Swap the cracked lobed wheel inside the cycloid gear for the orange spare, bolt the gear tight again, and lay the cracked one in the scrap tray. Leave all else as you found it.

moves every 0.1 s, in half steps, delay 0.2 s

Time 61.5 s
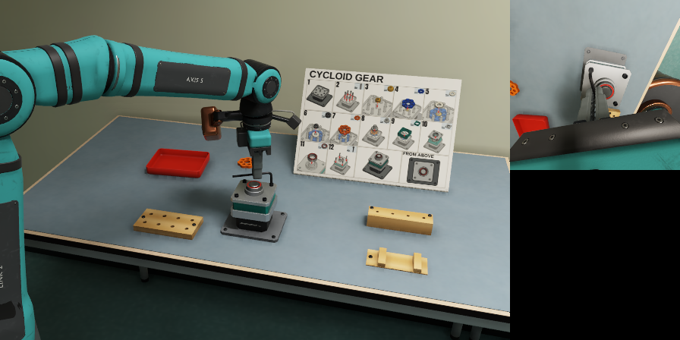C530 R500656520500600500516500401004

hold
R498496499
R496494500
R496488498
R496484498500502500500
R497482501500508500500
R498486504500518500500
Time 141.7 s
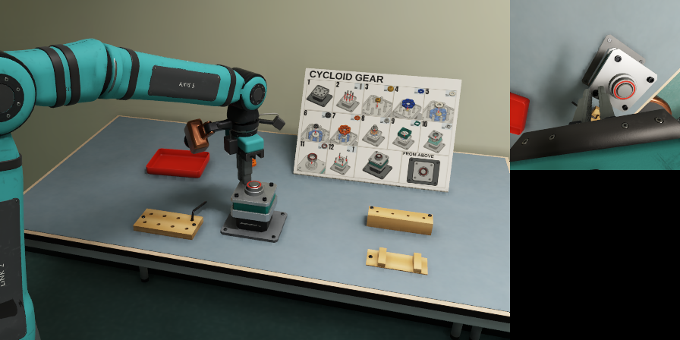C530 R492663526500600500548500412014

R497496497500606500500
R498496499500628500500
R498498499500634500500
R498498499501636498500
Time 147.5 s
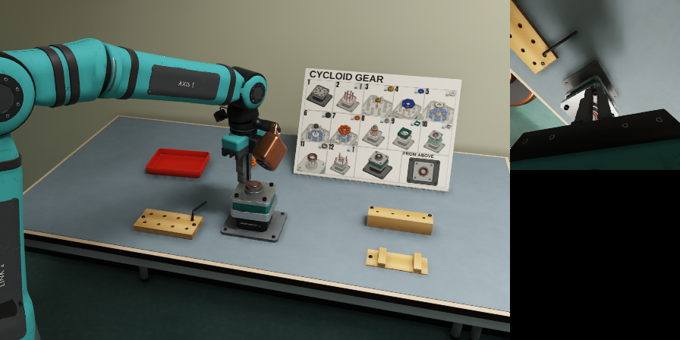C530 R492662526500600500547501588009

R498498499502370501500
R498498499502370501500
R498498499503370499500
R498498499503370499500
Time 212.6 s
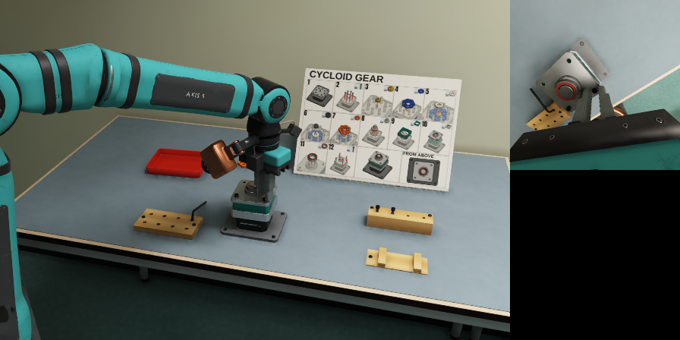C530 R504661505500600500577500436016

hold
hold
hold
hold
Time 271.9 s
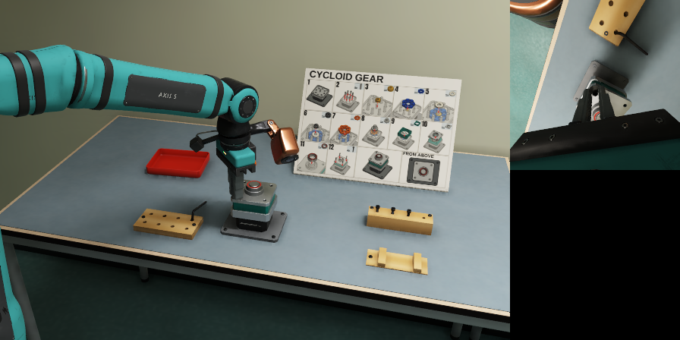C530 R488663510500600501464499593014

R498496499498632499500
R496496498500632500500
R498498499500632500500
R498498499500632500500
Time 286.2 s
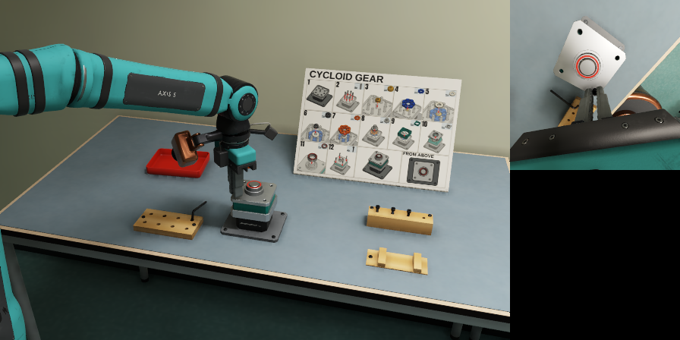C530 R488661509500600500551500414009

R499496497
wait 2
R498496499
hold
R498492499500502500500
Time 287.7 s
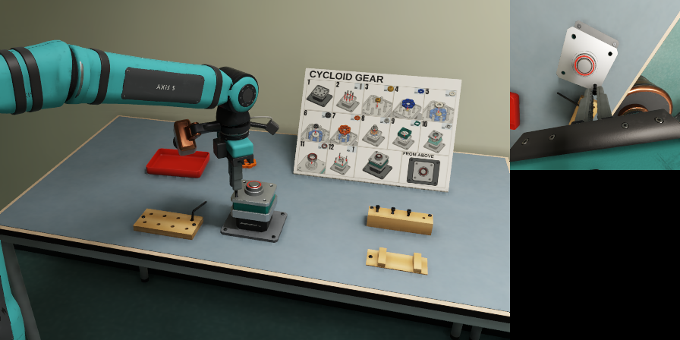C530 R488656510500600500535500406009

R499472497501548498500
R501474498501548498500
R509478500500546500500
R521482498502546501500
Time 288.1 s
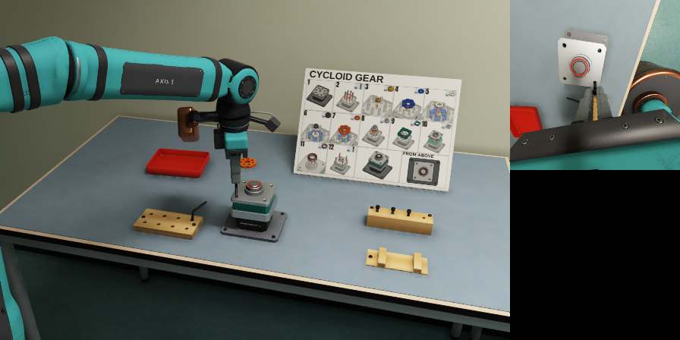C530 R488652509500600499508500400009

R530486496502548501500
R535486496501548498500
R537486495501548498500
R541488497501546498500
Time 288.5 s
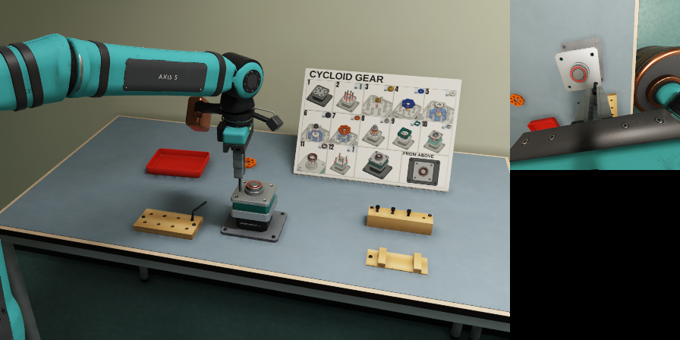C530 R491649509499600500480500402009

R559492496500546500500
R580498499500544500500
R598502501500542500500
R605504502500540500500
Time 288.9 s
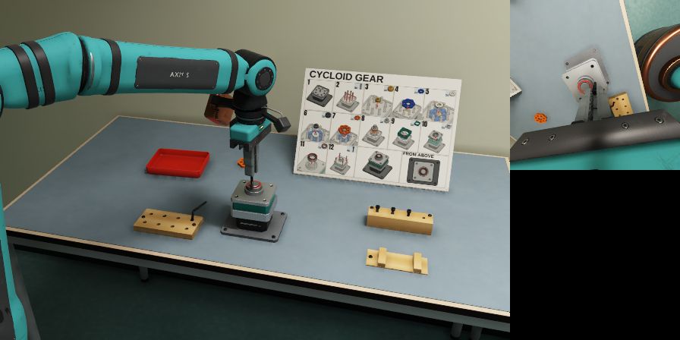C530 R498647509500600500454500411009

R610504500499540497500
R612504501499540497500
R614506502499540497500
R614506502501542498500
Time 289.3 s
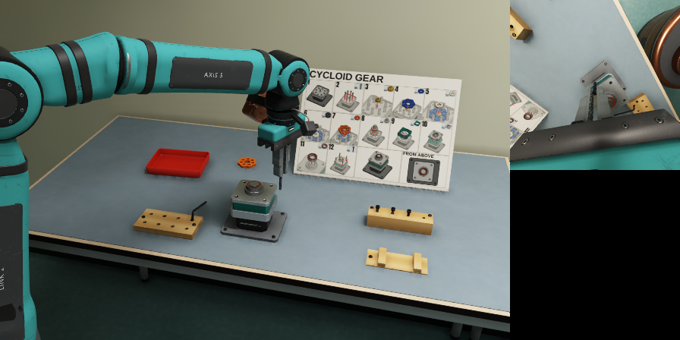C530 R516648510499600500433500426009

R614506502501542498500
R614504502501540498500
R615504500500540500500
R615506500500540500500
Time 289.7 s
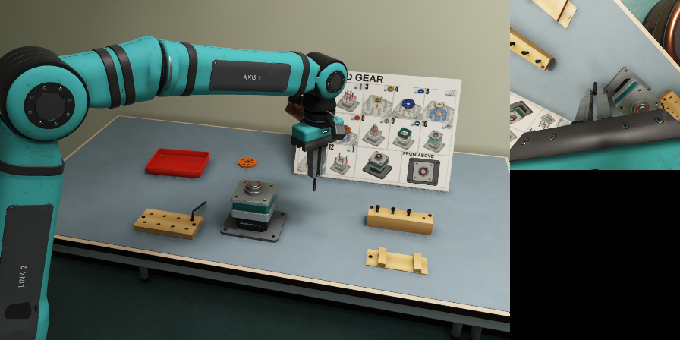C530 R535650510500600500417500444009

R615506498501540498500
R613506499499540497500
R613506499499540497500
R612506501499540497500
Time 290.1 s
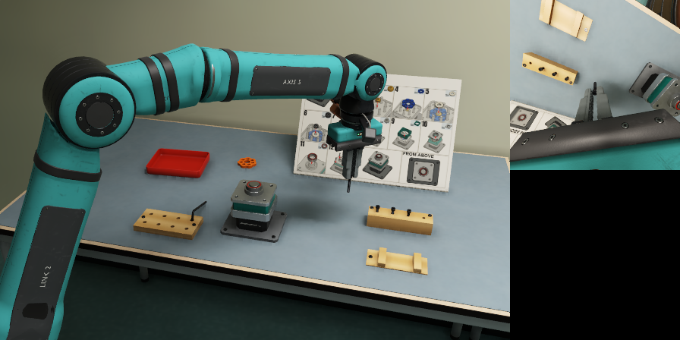C530 R555651511499600500406499465009

R611508503500540500500
R608508504500540500500
R600518502501540498500
R589528499501536498500
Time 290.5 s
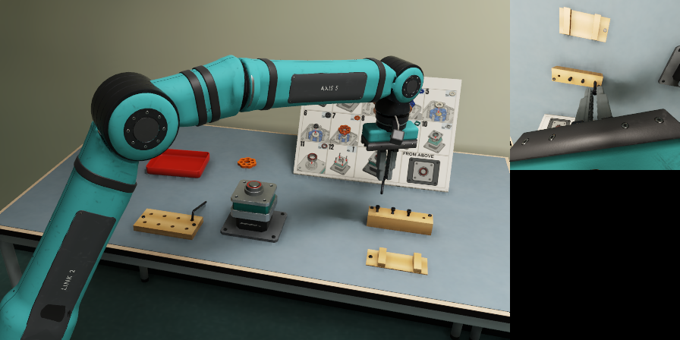C530 R574652511500600500401500488009

R577540491501534498500
R567546489500532500500
R553546489500526500500
R538540493498520499500
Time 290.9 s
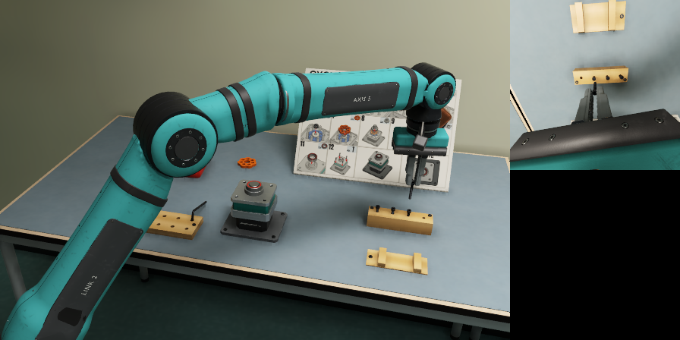C530 R591657511500600500401500511009

R520530494
R509520495
R502514496501502498500
R498510499
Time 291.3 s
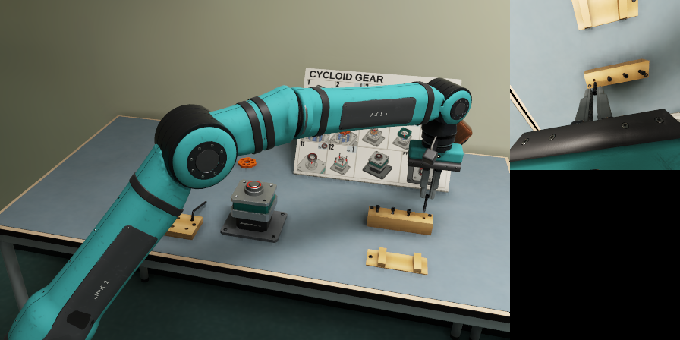C530 R599665510500600500403500524009

R498506499
hold
hold
hold
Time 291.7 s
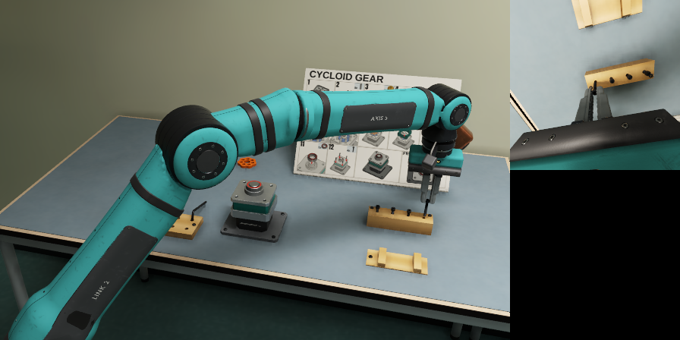C530 R599667510500600500403500525009

hold
R496496498
R496498498
hold
R496500498
R496500498
R496500498
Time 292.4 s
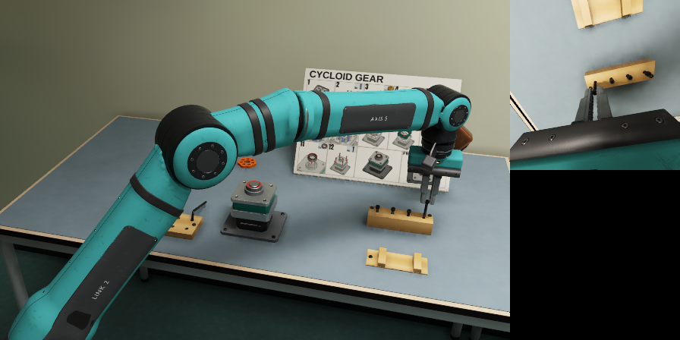C530 R599668510500600500403500525009

R498500499
R498500499
R498502499
R496504498
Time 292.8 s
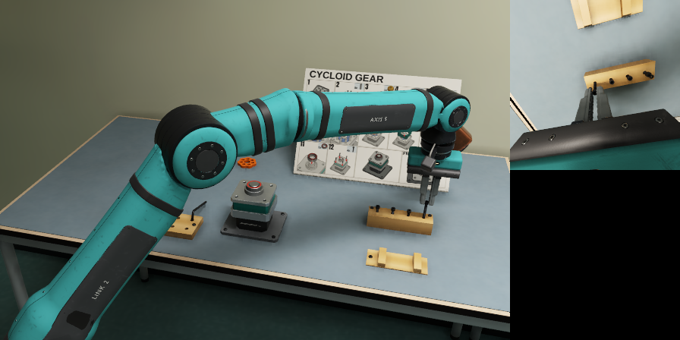C530 R599668510500600500403500525009

hold
hold
hold
hold
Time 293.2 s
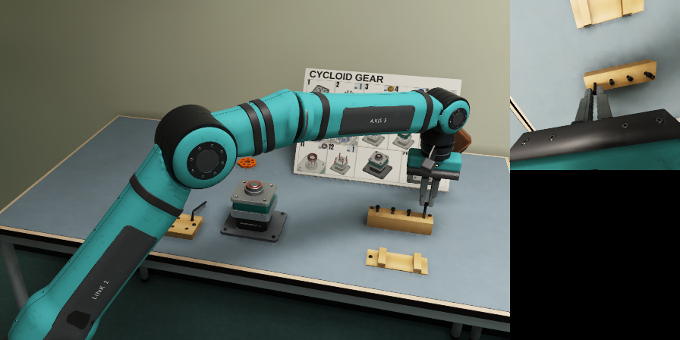C530 R598669510500600500403500525009

R498500499
R498504499
R498508499
R498510499
R498512499
R498514499
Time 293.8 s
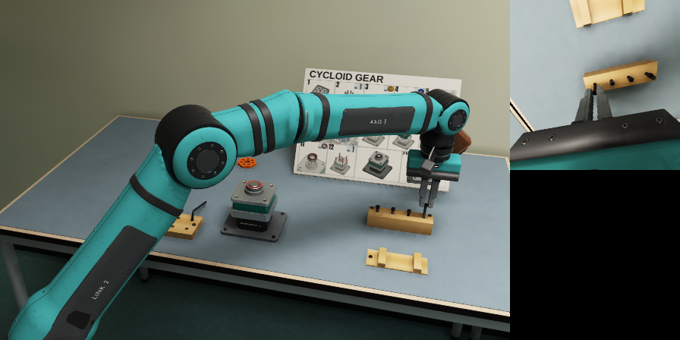C530 R598670510500600500403500525009

R498514499
R498512499
R496510498
R496508498
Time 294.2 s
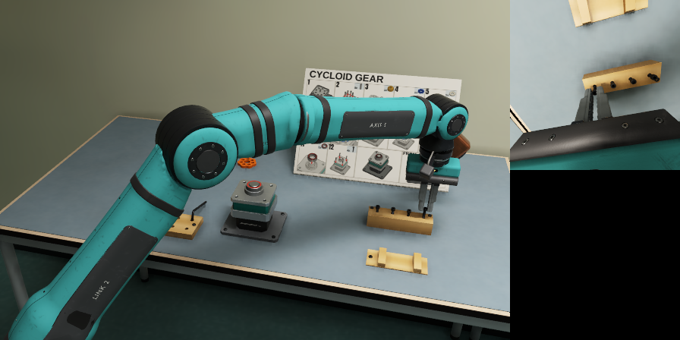C530 R598673510500600500403500525009

hold
hold
hold
hold
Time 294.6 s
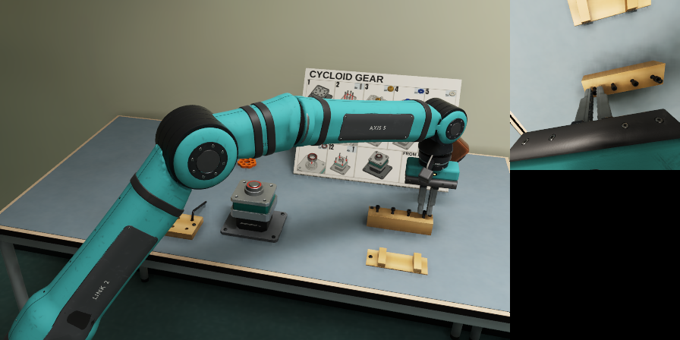C530 R598675510500600500403500525009

R499496497500500500515
R499496497500500500506
hold
hold
hold
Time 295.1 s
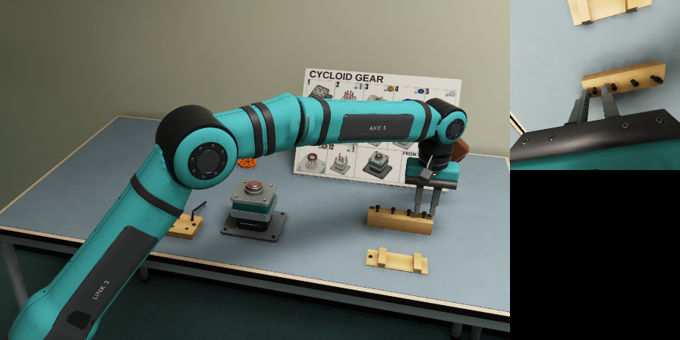C530 R598675510500600500403500525018

hold
R498492499
R497486501500500500503
R497476501
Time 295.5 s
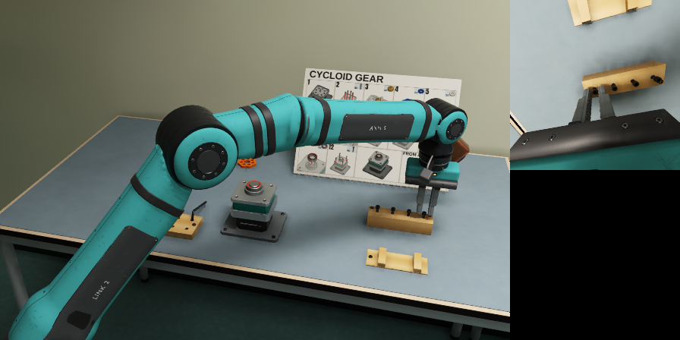C530 R598675510500600500403500525015

R498468499
R498464499
R492460498500500500514
R467460500
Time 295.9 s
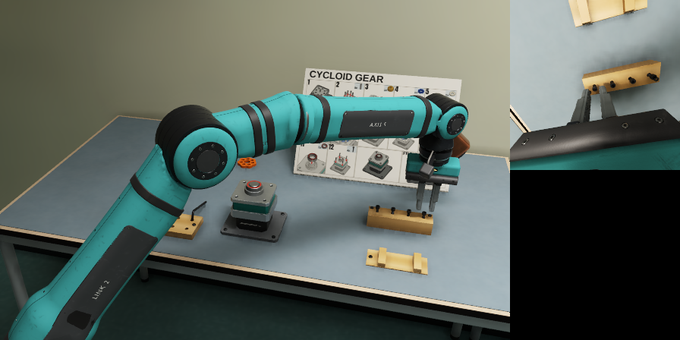C530 R598672510500600500403500525018

R437458502500500500513
R412456505
R396456505500500500512
R392458505
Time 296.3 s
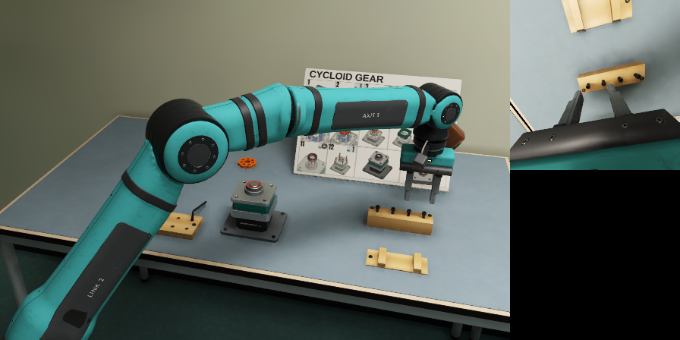C530 R592666511500600500403500525045

R390458504500502500509
R390462504
R389470506502500501507
R388478503
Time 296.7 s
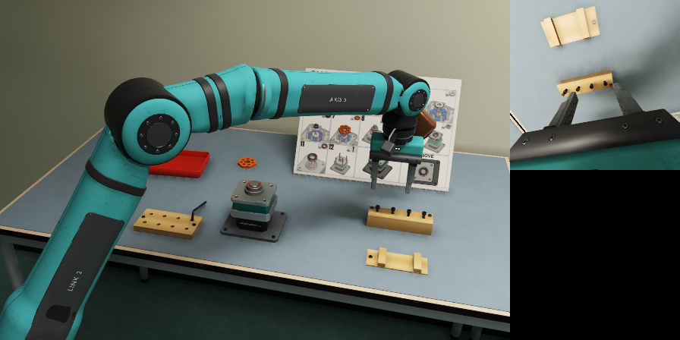C530 R575659512500600500403500525066

R386482503502500501507
R387482501
R389482497500500500507
R389484497
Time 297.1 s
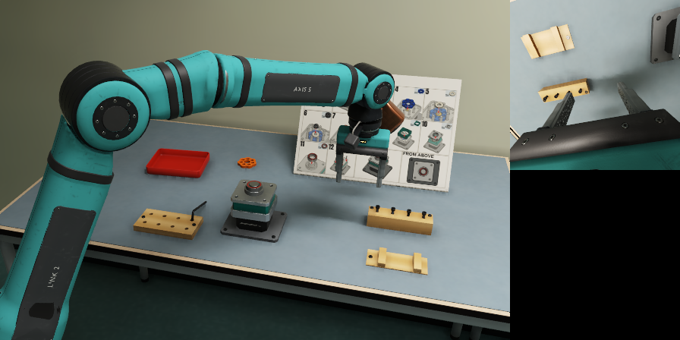C530 R556656513500600500403500525080

R386484498499500502507
R385484500
R386484503500500500507
R388482503
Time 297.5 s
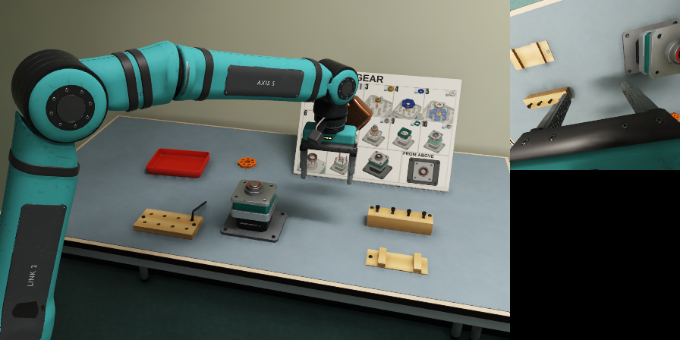C530 R537654513500600500403500525094

R388484503500500500505
R395488504
R403498506
R415508507
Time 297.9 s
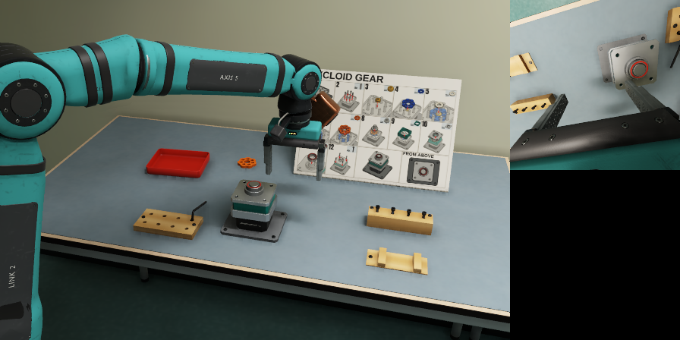C530 R519651513501600500403501525106

R426518508
R435526507
R442528506
R459532503
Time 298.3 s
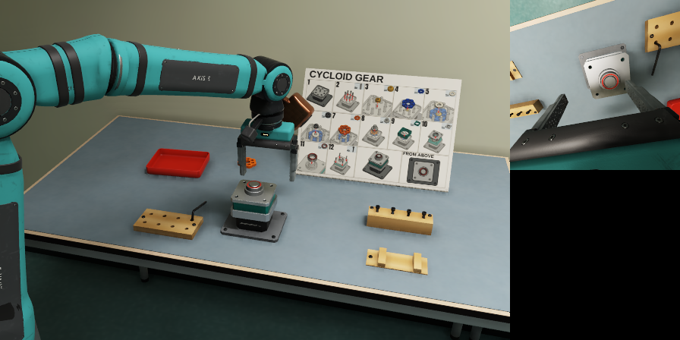C530 R505653515501600500403501525106

R477534503
R491530500
R498524499
R499514497
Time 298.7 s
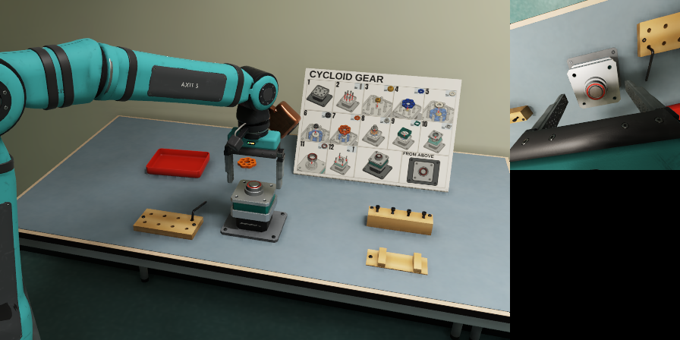C530 R498659516500600500403500525106

hold
hold
hold
R498500499
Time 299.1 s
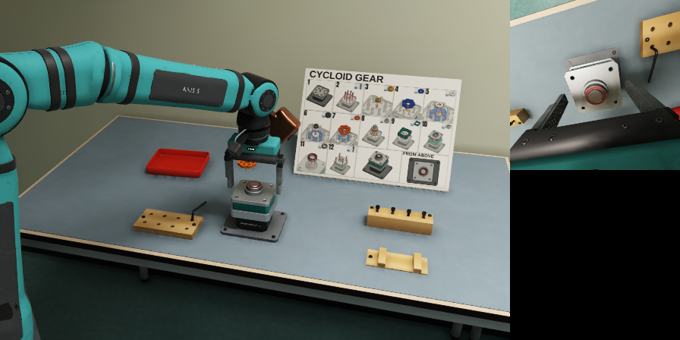C530 R498662515500600500403500525106

R498502499500500500503
R498504499
R498506499500500500492
R496508498
R496510498
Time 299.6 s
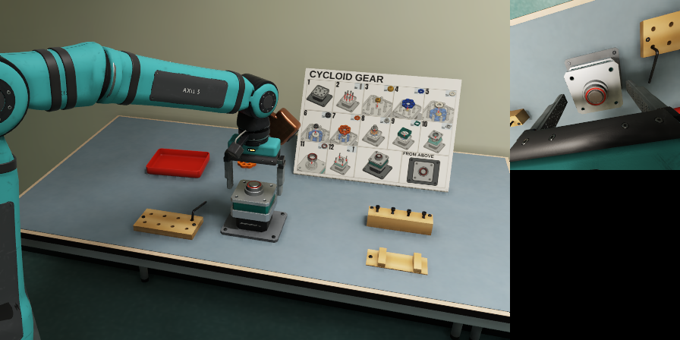C530 R498663516500600500403500525107

R497508501
hold
R500502500
hold
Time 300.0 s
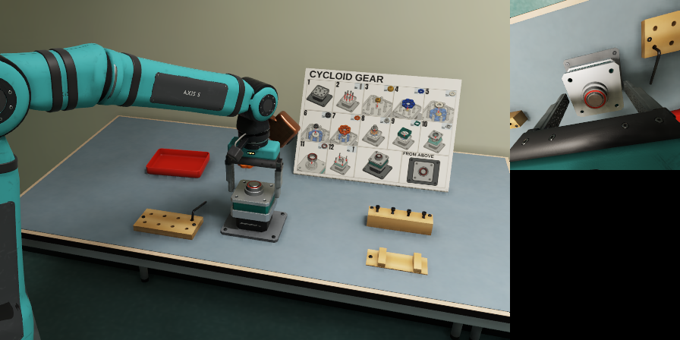C530 R498665516500600500403500525101

hold
hold
R496496498500500500474
hold
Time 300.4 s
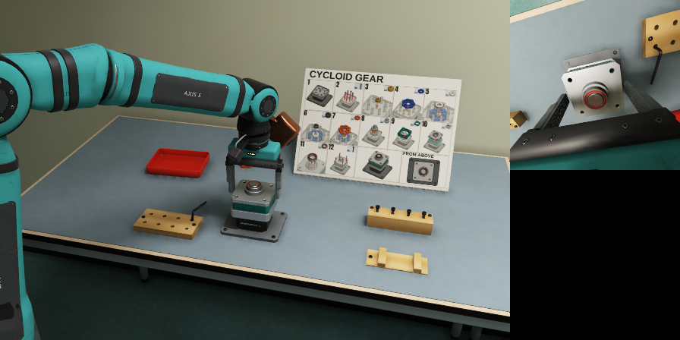C530 R498665516500600500403500525101

hold
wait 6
R498494499
R498492499
hold
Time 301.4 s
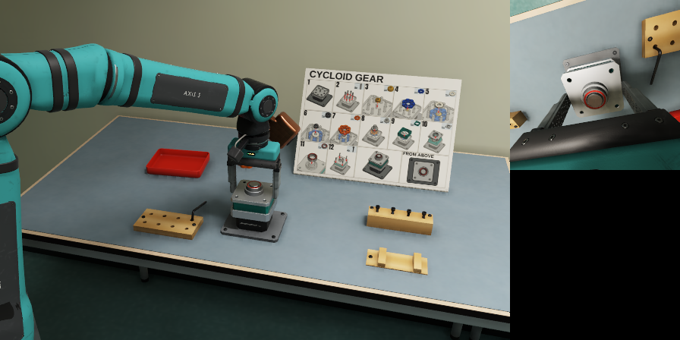C530 R498665516500600500403500525092

R498490499
R496490498
R496490498
R497492497
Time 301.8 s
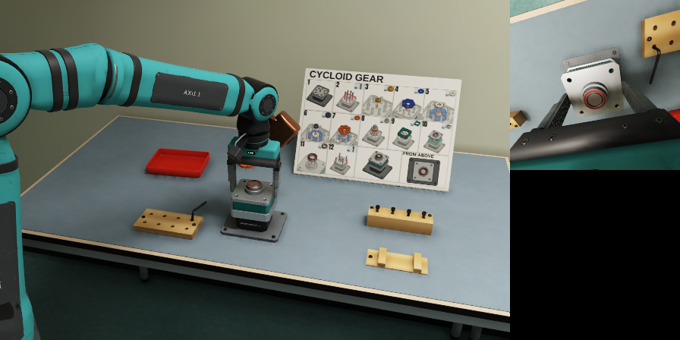C530 R498665516500600500403500525092

R499492497
hold
hold
R498496499
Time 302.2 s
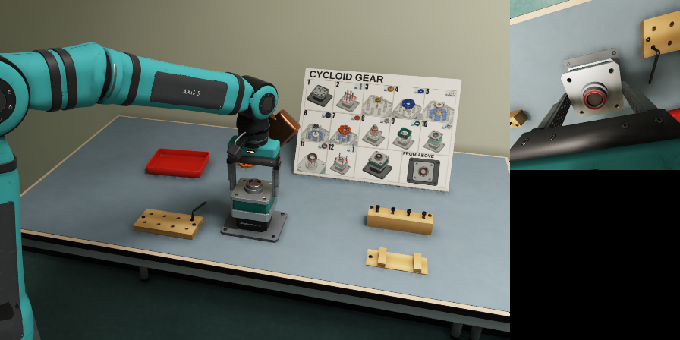C530 R498664516500600500403500525092

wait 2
R498494499
R499490497
R497486497
R497484497
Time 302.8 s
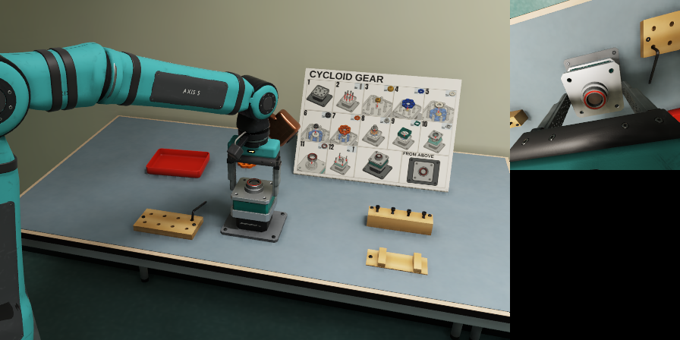C530 R498664516500600500403500525092

R496480498
R498478499
R498476499
R498476499
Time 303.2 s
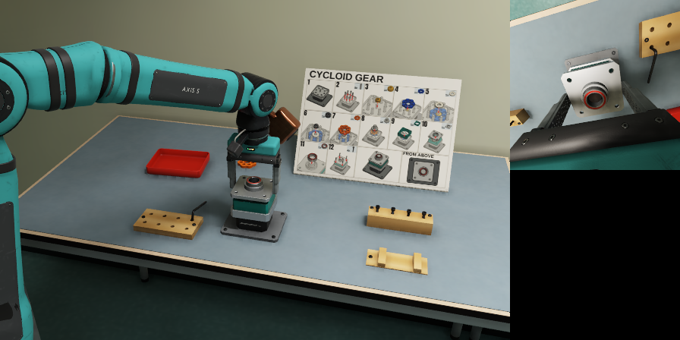C530 R498662516500600500403500525092

R498476499
R498478499
R498478499
R497480497
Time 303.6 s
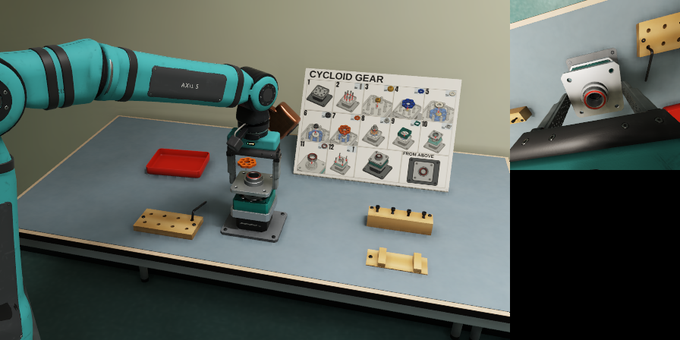C530 R498658516500600500403500525092

R497482497
R496484498
R498488499
hold
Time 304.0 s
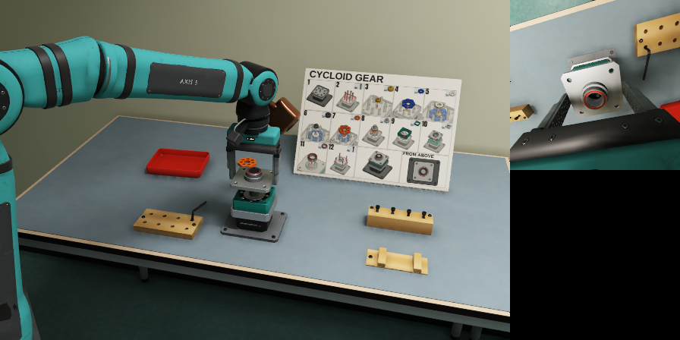C530 R498656516500600500403500525092

hold
hold
R511494494
R527494490
R547492484
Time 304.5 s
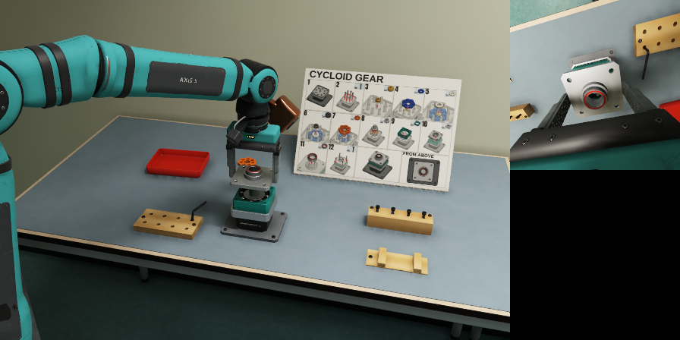C530 R498655516500600500403500525092

R564492481
R575496475
R581500472
R581508467
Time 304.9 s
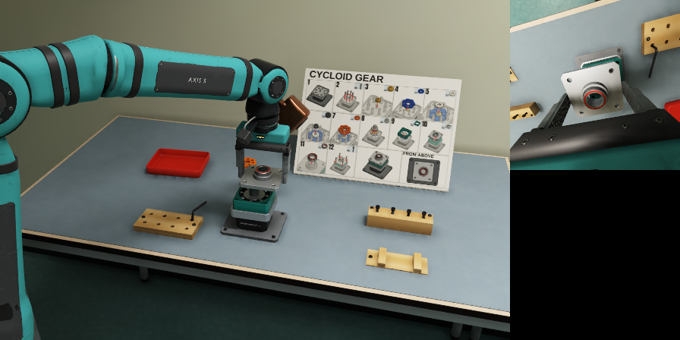C530 R505654514500600500403500525092

R582516465
R582522461
R582524461
R581526463
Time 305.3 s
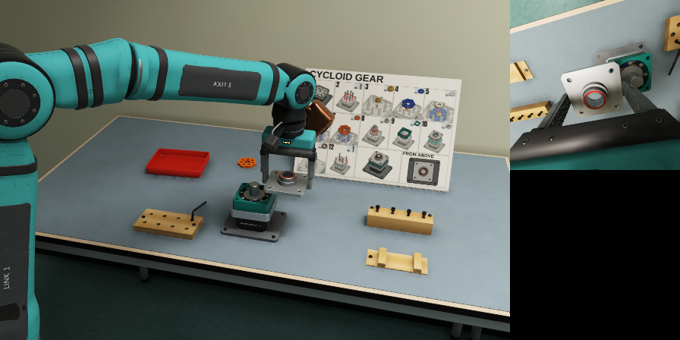C530 R519656509500600500403500525092

R578532465
R557548476
R534562485
R516574494
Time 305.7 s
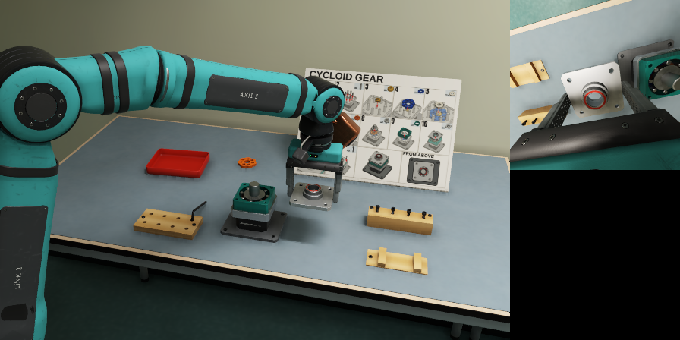C530 R533661503499600500403500525092

R511576496501500498500
R508570497
R503558497
R499544497
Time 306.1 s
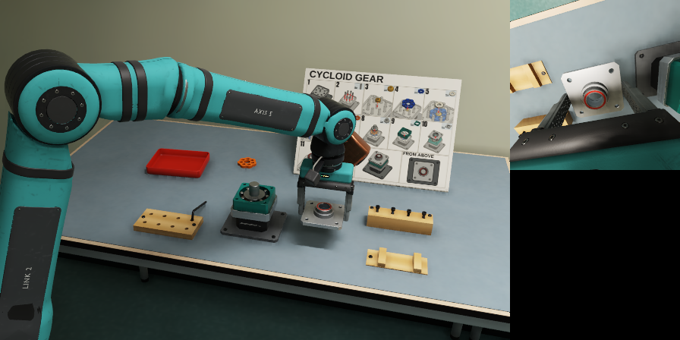C530 R538673501500600500403500525092

R499536497
R499526497
R499518497
R497510497
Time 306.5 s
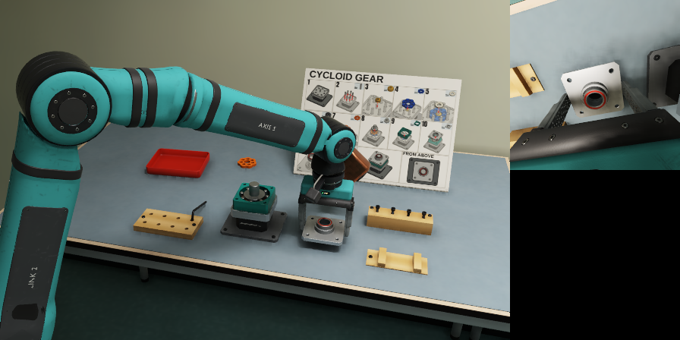C530 R539682501500600500403500525092

hold
hold
hold
hold
